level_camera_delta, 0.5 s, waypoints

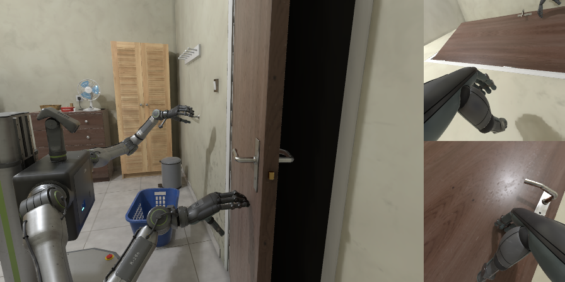R 70 422 715, 79 57 21, 55 -82 15, 114, tips 18 -13 147, 25 124 148, 5 125 149, -14 123 145, -33 123 122. L -153 191 1596, 94 33 10, -29 60 75, 76, tips 17 -9 148, 25 -103 149, 5 -102 149, -15 -103 145, -32 -105 130. Camera 1209, 0 21 98, 100 0 0

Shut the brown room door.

R584501504501500501500t500500500i500500500r500503499 L534372465489505477500t500500500i500500500m500500500r500500500l500499501
